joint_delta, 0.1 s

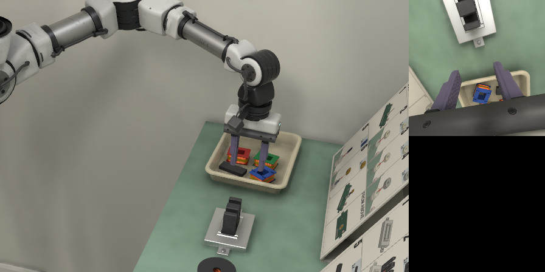R joints -24 104 96 91 -104 -83 -116, 755 -203 129, 0 0 -100, -78 63 0, 51. Torso joints 620. Camera 150 -1298 921, 36 78 -51, 92 -37 7

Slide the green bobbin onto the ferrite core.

R481486504461510495576505
